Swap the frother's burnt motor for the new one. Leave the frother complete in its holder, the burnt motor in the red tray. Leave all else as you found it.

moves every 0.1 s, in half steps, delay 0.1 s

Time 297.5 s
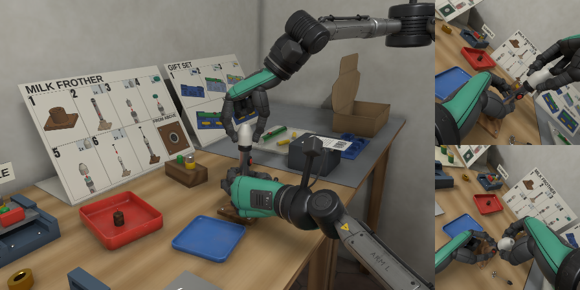C519 R510550411498600500404498530024t514525624i524563626m507564625r490543556l478542551e606502452 L510572409494517598600500506017t515471624i524440626m506439625r490457556l478459551e567570285

R500502500500540500500
R500502500500540500500
R500502500501540498500
R500502500501538498500e472494480
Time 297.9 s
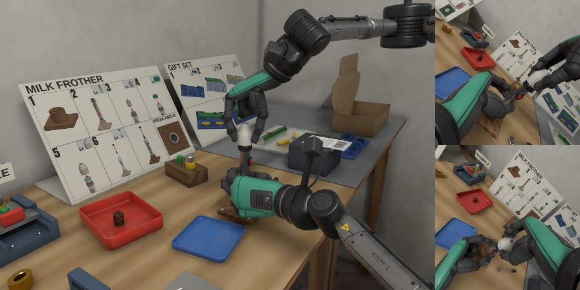C519 R510551411498600500416498554024t514525624i524563626m507564625r490543556l478542551e602502449 L510572409494517598600500506017t515471624i524440626m506439625r490457556l478459551e567570285

R500502500501538498500
R500502500501538498500
R502502501500540500500
R502502501500540500500
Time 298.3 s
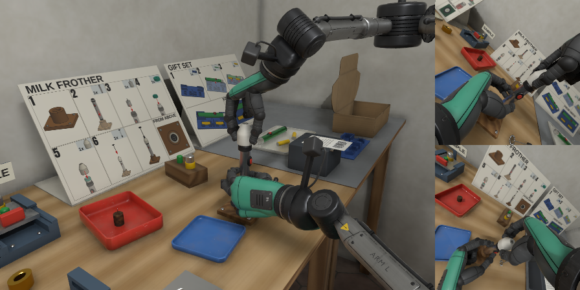C519 R510551411499600501434499575024t514525624i524563626m507564625r490543556l478542551e596501445 L510572409494517598600500506017t515471624i524440626m506439625r490457556l478459551e567571285

R500502500501540498500
R500502500501538498500
R500502500500538500500e475500472
R500502500500540500500
